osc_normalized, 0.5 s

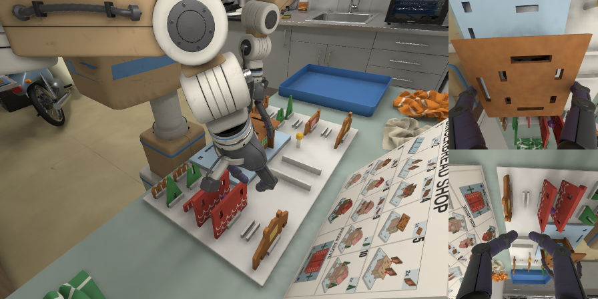R 474 -177 192, -1 34 -94, -100 0 1, 18, tips 0 -18 146, 0 17 146. L 287 82 115, -1 -18 -98, 100 -1 -1, 126, tips 0 84 140, 0 -84 140. Base. Camera 654 -454 528, -52 60 -61, 78 62 -7

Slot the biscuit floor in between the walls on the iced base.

[0.000, 0.000, 0.000, 0.000, 0.000, 0.000, 0.70, 0.000, 0.000, 0.000, 0.000, 0.000, 0.000, -0.001, -0.013, -0.014, 0.000, 0.000, 0.000, -1.00, 0.000, 0.000, 0.000, 0.000, 0.000, 0.000, 0.000, 0.000, 0.000]
